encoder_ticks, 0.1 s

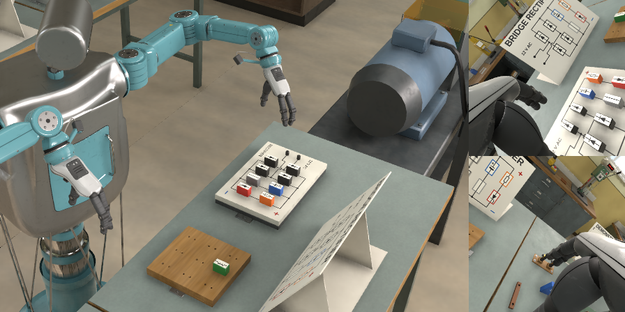R joints 122 53 -83 135 -97 93 -99, 402 -181 304, 0 0 -100, 100 0 0, 96, tips 15 -12 123, 21 106 124, 4 106 125. L joints 99 109 -81 106 104 -65 -19, 362 534 216, 0 0 -100, -97 26 0, 96, tips 15 12 123, 21 -105 124, 4 -107 125. Torso joints 307. Base. Camera 1324 -829 1297, -50 62 -60, 75 66 5
3438,2655,1109,3581,949,3111,918,96,15,-12,123,21,106,124,4,106,125,3179,3289,1126,3258,3232,1304,1834,96,15,12,123,21,-105,124,4,-107,125,307,0,0,2048

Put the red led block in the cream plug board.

done
